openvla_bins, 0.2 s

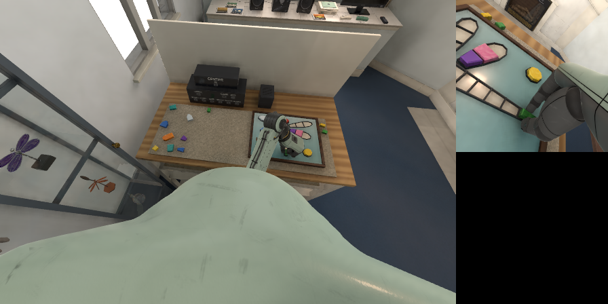R 310 -4 801, 0 47 88, 98 18 -10, 3, tips 19 40 149, 22 71 150, 8 54 76, -14 51 68. Camera 746, 0 -47 -88

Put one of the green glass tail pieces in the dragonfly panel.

128 128 128 128 128 128 19 128 125 128 127 131 128 128 128 128 128 128 128
